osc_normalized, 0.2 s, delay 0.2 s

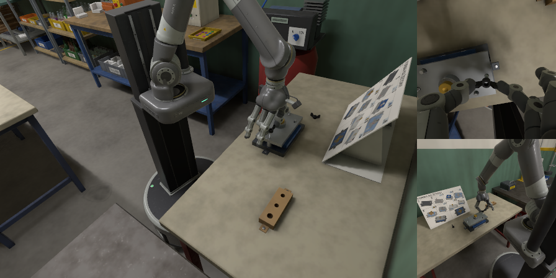R 459 179 118, 0 -1 -100, -4 -100 1, 36, tips 0 -31 175, 30 95 176, 0 28 178, -30 94 176. Base. Camera 907 -425 725, -62 43 -66, 64 76 -10

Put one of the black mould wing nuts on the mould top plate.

[0.002, -0.005, -0.031, 0.000, 0.000, 0.000, 0.72, 0.000, 0.000, 0.000, 0.000, 0.000, 0.000, 0.000, 0.000, 0.000, 0.000, 0.000, 0.000, 0.000, 0.000, 0.000]
